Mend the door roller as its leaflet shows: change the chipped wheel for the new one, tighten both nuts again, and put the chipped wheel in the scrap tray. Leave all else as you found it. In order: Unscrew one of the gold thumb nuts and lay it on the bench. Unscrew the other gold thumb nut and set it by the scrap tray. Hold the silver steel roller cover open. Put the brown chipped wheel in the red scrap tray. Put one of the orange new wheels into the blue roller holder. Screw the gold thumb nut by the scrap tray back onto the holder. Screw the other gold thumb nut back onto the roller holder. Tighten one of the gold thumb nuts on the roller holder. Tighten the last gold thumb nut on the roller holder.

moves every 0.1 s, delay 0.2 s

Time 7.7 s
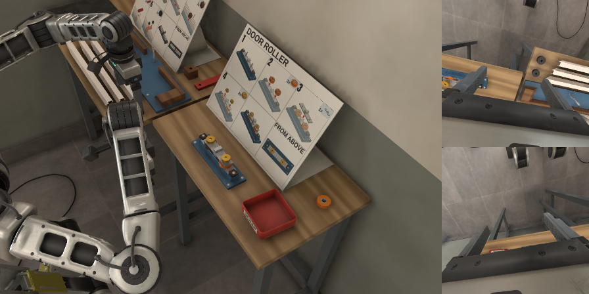C548 R455699404500600500446500584110e466675340 L439696480500600500446500584110e379666513

hold
B500500497
B502500488
B503500475
L501500499 B505500462
R500500499 B506500452
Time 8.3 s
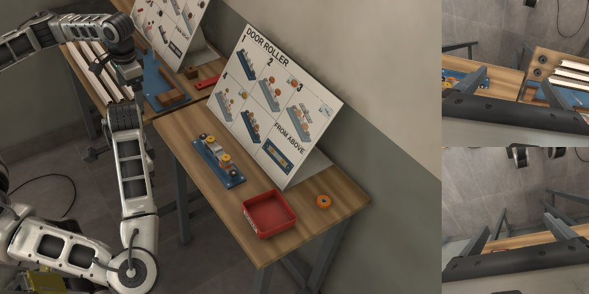C548 R455699401500600500449500586110e464675336 L442696477500600500449500586110e384666512

B508500443
R500500499 B508499436
L501500499 B509499430
B509499426
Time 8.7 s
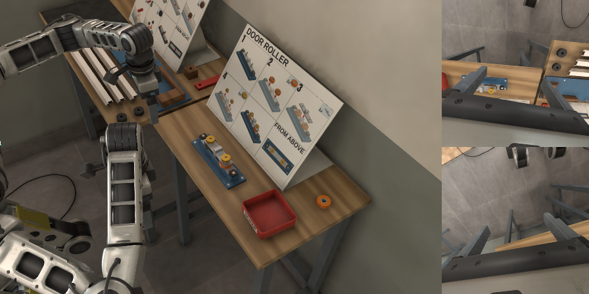C548 R457699388500600500462500592110e458675325 L455696465500600500461500592110e399666509

B510500424
B510500425
B509499428
B508499433
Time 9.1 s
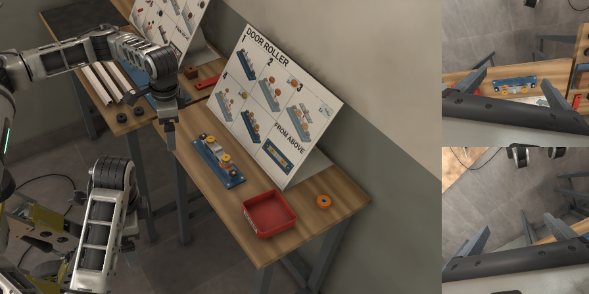C548 R455699364500600500486500599110e437675301 L472696439500600500486500599110e432666494

B508499439
L500500501 B507500448
B506500458
B504500469
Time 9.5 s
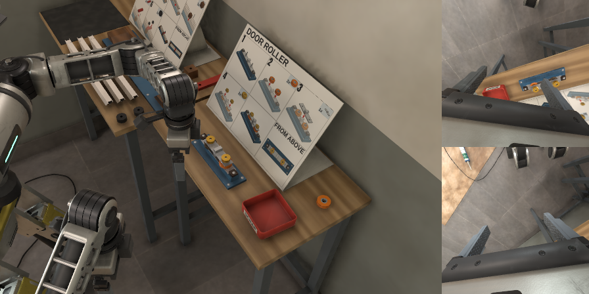C548 R450699349500600500503500600110e424675291 L480696419500600500503500600110e448666482

L500500501 B502500481
R501500501 B502500493
L499500502 B509500499
B522500501
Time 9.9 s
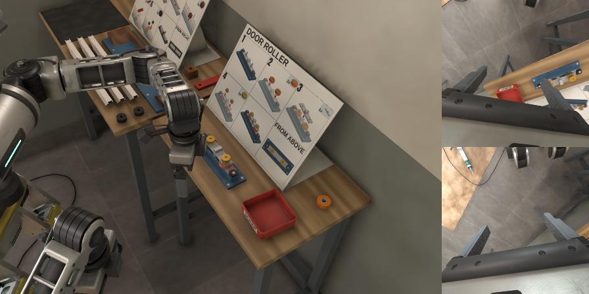C548 R447699342500600500512500599110e414675285 L482696410500600500511500599110e458666473

B536500500
B548500500
B555500500
B559500500
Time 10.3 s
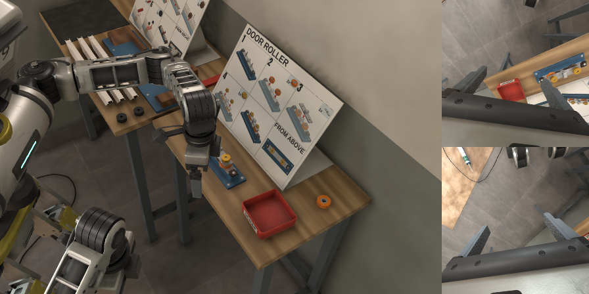C548 R461699341500600500511500599110e428675284 L496696409500600500511500599110e472666472

B558500500
B552500500
B543500500
B532500500
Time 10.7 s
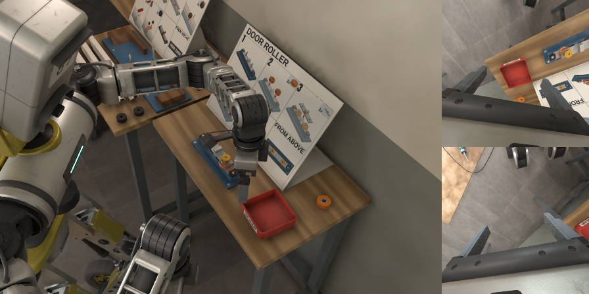C548 R486699338500600500511500599110e453675281 L522697406500600500511500599110e496666469

B518500500
B505500502
B500500510
B501500522
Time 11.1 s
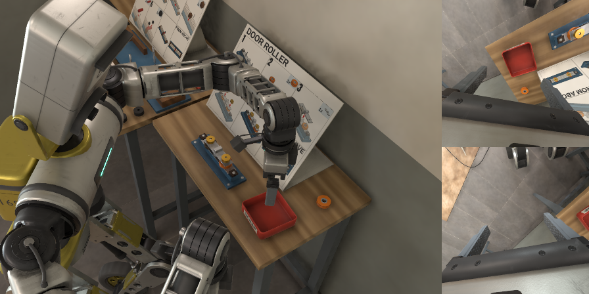C548 R496699337499600500511500599110e463675280 L531697405500600500511500599110e506666468

B504500535
L501501501 B506500546
R500500501 B508500555
B509501563
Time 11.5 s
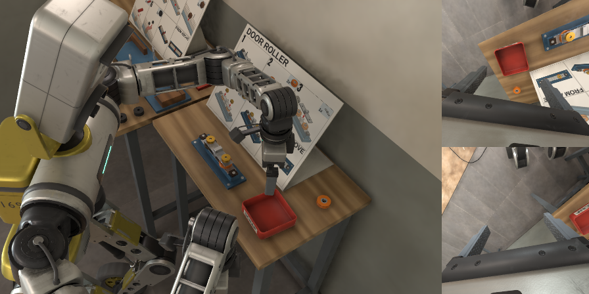C548 R502699345500600500501500600110e475675285 L530696417500600500501500600110e499666477

B509501569
R500500501 L500500501 B509501574
B509500576
B509500576
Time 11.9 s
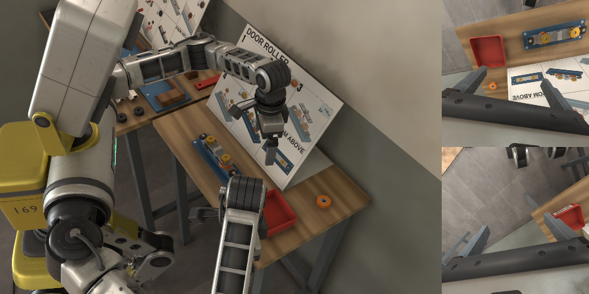C548 R515699365500600500481500598110e501675301 L528697441500600500481500598110e485666493

B509501574
B509501570
B508500564
B507500556
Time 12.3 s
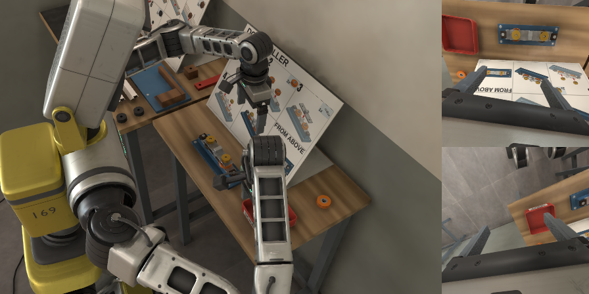C548 R524699388500600500459500591110e525675323 L519697465500600500459500591110e465666507

B506500547
B504500536
R500500499 L500500499 B503500525
B502500513
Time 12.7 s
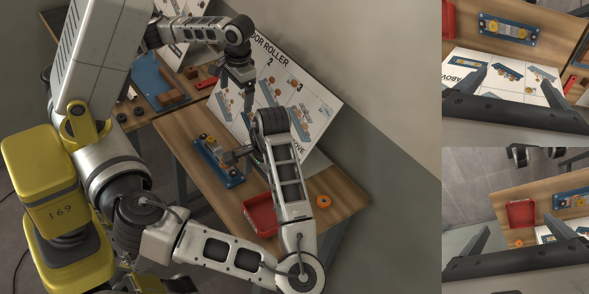C548 R526699403500600500447500585110e535675337 L512697479500600500447500585110e454666512

R500500499 L501500499
hold
hold
hold
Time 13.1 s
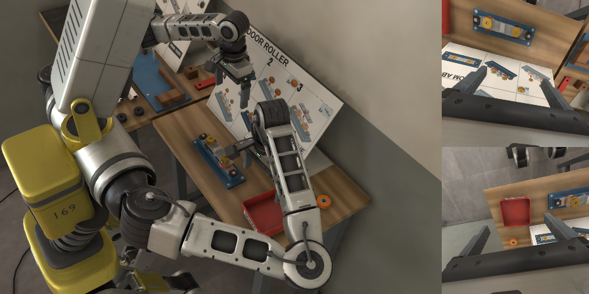C548 R527699407500600500444500583110e539675343 L510697482500600500444500583110e449666514

L500500500500500500492
L499501499
L498503498500500500493e497496502
L497507497
